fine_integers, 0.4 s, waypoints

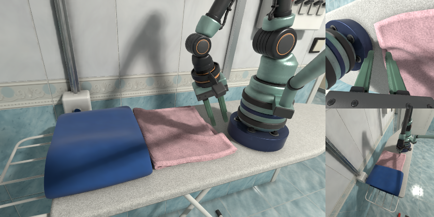R 112 102 960, -32 -29 -90, 82 40 -42, 24. Camera 69 610 1244, 36 -81 -47, -90 -43 5
11234,10246,96043,-15277,-25219,6387,2412

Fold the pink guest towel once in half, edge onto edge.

15797,7607,96842,-8488,-27385,3370,2412
